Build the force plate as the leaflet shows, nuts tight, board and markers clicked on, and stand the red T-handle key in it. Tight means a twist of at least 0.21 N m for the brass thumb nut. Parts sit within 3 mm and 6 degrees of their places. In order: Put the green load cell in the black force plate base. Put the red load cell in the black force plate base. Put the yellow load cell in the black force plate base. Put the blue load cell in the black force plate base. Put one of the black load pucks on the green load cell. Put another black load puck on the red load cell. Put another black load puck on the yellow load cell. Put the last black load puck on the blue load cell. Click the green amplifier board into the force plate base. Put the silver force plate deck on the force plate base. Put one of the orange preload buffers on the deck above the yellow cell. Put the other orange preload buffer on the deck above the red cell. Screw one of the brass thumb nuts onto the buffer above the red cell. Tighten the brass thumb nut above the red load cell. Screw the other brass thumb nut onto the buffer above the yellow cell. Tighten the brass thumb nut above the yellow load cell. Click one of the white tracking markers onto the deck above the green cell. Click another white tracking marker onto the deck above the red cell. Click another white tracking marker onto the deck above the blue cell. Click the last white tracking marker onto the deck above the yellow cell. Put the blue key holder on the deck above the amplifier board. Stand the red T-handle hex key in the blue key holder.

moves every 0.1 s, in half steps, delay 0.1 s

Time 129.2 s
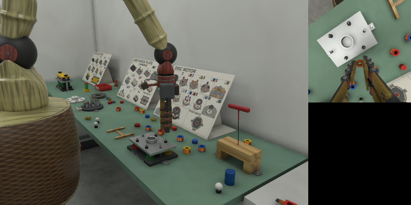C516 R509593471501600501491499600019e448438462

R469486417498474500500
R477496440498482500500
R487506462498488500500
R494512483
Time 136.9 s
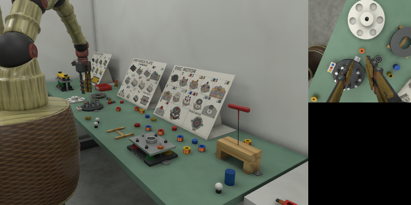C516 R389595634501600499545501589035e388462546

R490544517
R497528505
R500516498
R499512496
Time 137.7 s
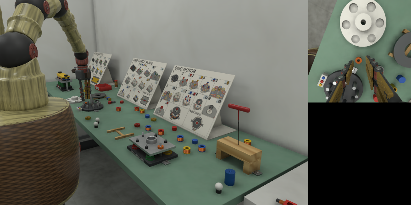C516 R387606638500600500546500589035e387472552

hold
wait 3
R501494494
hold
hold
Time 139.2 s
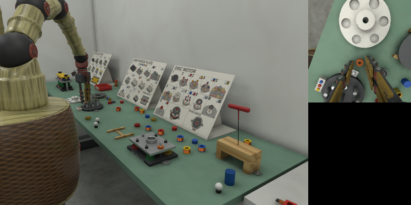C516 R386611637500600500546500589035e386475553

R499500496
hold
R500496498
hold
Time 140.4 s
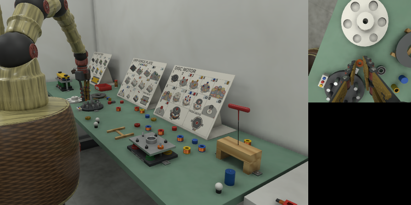C516 R387605636500600500546500589019e387472552

R531412443500490500500
R541420424500486500500
R549432414498486499500
R554446409496484499500
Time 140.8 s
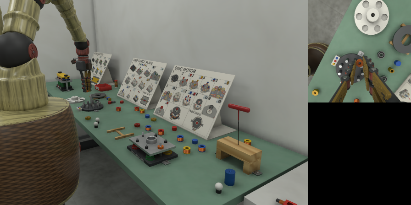C516 R394588624500600502539498592019e390455541

R557458404496482499500
R556466402498482499500
R558472399498482499500
R559476397498482499500
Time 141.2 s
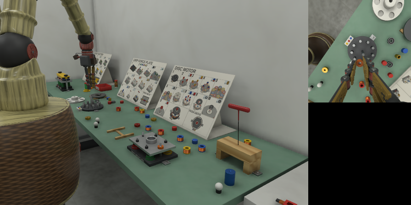C516 R406580605500600501527499596019e395441527

R559482397498482499500
R559484397498482499500
R559488397498480499500
R561490397498480499500
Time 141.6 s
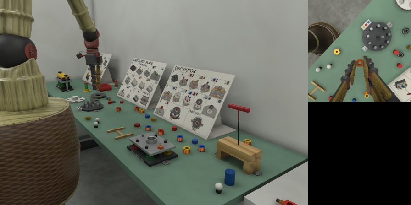C516 R419576585500600501514499599019e400433513

R561494397498482499500
R561496397498482499500
R559498397498482499500
R559500397498480499500
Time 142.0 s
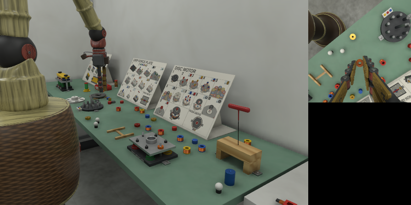C516 R432575564500600501501499600019e404427500

R561502395498480499500
R561502397498482499500
R561504397498482499500
R561506397498480499500
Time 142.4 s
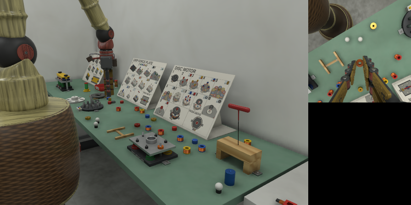C516 R445576544499600501487499599019e408424489

R561508397497480497500
R559510395497482497500
R559512397497482497500
R559512397498482499500
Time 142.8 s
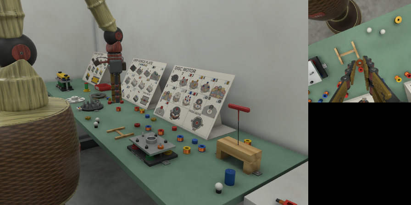C516 R457578523499600501474499597019e412423481

R561514397498482499500
R561516395498482499500
R559518397495480497500
R559520397495480497500
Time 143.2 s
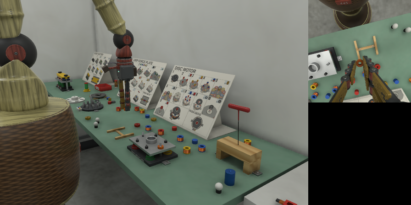C516 R470582502499600502461498592019e419424474

R558522399498482499500
R553526407498484499500
R548526418498486499500
R533526442497490497500
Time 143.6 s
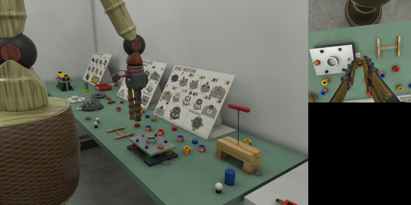C516 R482587483499600501450498587019e428427468

R520524464498494499500
R508520484
R502516493
hold
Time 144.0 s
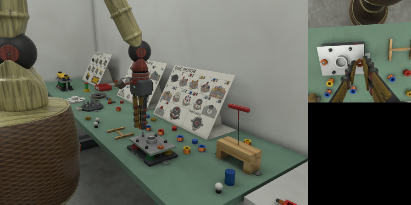C516 R486592477499600500447499585019e435431465

hold
hold
hold
hold
hold
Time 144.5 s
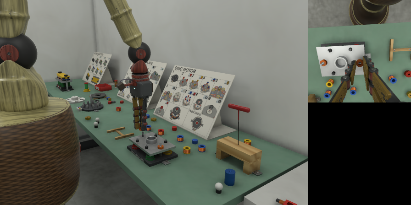C516 R486593477500600500447500585019e435432465

hold
R498500500
hold
R498498500
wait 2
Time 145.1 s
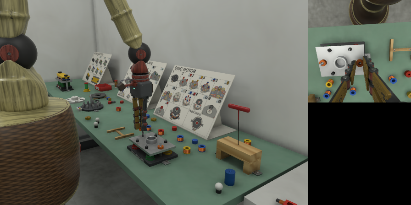C516 R486593477500600500447500585019e436432466

R502502500
R506508501
R504514501
R502516500
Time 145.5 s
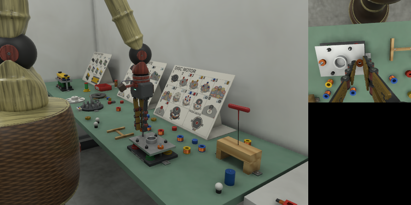C516 R487594477500600500447500585019e437433466

R498518499500500498500
R498518499
R498516500
R500512500500500500513
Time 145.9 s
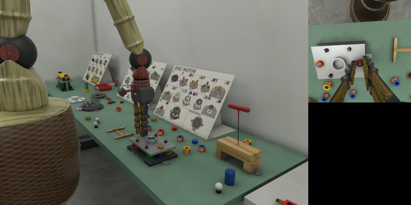C516 R487599477500600500447500585019e440435467

R500506500
hold
hold
hold
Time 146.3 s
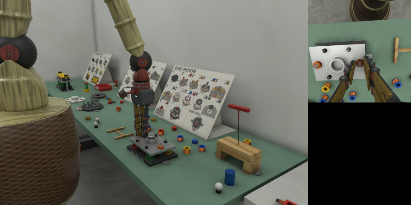C516 R487600478500600500447500585028e441437467

hold
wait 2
R498486499
R496476501500498500500
R488466509500494500500
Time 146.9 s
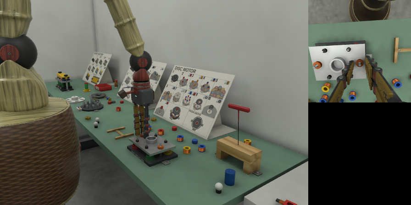C516 R487600478500600500447500585032e441436467

R475464523500490500503
R456466546500482500500
R438474567500474500508
R427484580500468500500
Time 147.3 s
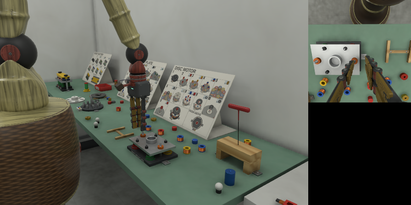C516 R482593483500600500440500580032e433431469

R424490584500466502509
R422496585502466501500
R421500583502466501500
R419504583502464501500
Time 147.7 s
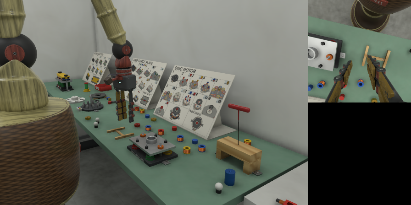C516 R467591500501600499423501564042e424428476

R422504585502464501500
R422508585503466503500
R421510583503466503500
R421510583503466503500
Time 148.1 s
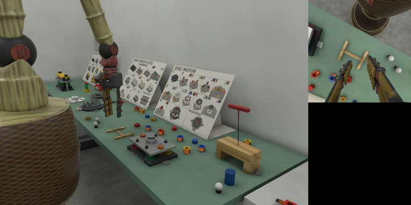C516 R451592517501600499410502543042e417428485

R421510583502464501500
R421512583502464501500
R421516583503466503500
R421518583503466503500
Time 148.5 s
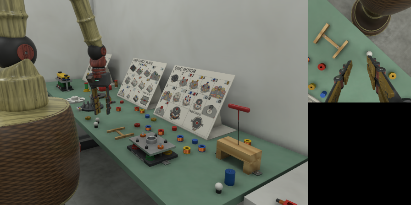C516 R434595534502600499402502519042e410431496

R423518581501466504500
R428520577502468501500
R437520569502472501500
R451520551503478503500
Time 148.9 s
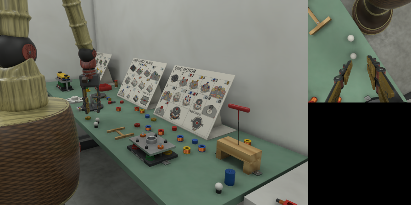C516 R419599551501600499400501496042e403435507

R465516535503484503500
R479514522502490501500
R486510512
R493504504500498502500
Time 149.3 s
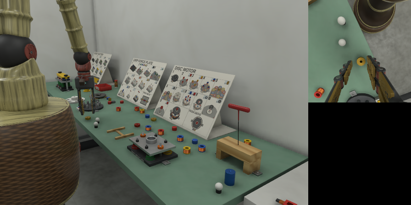C516 R411603560501600500401501484042e400439514

R498500499
hold
hold
hold
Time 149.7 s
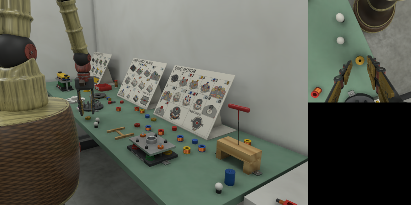C516 R410604560500600500402500483042e400440515

hold
hold
hold
R499496496
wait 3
R500500498500502500500
R500502498502504500500
R499504496502510500500
